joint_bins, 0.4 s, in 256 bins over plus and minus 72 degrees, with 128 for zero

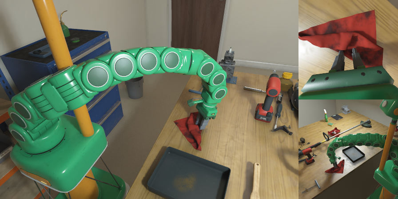R joints -89 22 -25 8 22 28 -1, -358 575 781, 8 -17 -98, -74 -67 5, 27. Camera 376 672 1460, -73 -36 -58, -41 91 -6

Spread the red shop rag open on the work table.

128 128 128 128 128 128 128 63
